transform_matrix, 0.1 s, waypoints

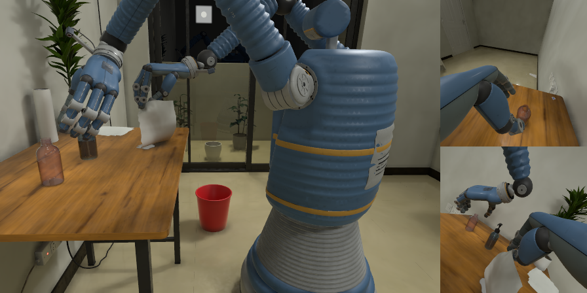R 524 461 916, 17 49 -85, 41 75 51, 0, tips 26 65 198, 39 83 201, 7 80 198, -22 81 194. L 403 791 919, 14 55 -82, 97 -25 0, 90, tips 27 -17 198, 37 -132 200, 7 -133 200, -22 -134 194. Camera -422 1088 1100, 63 -71 -30, -74 -67 2
right matrix: -0.896 0.411 0.170 0.524 0.438 0.753 0.491 0.461 0.074 0.515 -0.854 0.916; gripper: 0.000; thumb: 0.026 0.065 0.198; index: 0.039 0.083 0.201; middle: 0.007 0.080 0.198; ring: -0.022 0.081 0.194
left matrix: 0.201 0.969 0.143 0.403 0.794 -0.247 0.555 0.791 0.573 0.002 -0.819 0.919; gripper: 0.090; thumb: 0.027 -0.017 0.198; index: 0.037 -0.132 0.200; middle: 0.007 -0.133 0.200; ring: -0.022 -0.134 0.194

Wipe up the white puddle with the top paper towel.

right matrix: -0.888 0.424 0.178 0.456 0.453 0.738 0.499 0.508 0.080 0.524 -0.848 0.856; thumb: 0.029 0.091 0.188; index: 0.036 0.065 0.194; middle: 0.007 0.076 0.197
left matrix: 0.198 0.969 0.148 0.402 0.794 -0.247 0.555 0.791 0.575 0.007 -0.818 0.920; index: 0.037 -0.133 0.200; ring: -0.022 -0.133 0.194
